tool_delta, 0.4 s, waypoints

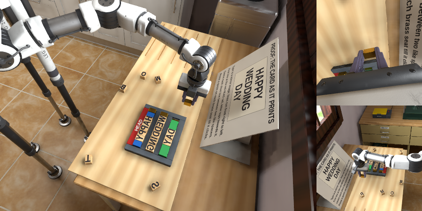R 168 645 472, -1 100 0, 94 1 -34, 29. Base. Camera 710, 6 82 56, 100 -7 0

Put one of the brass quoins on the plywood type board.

R501501513500500500490 B500500500
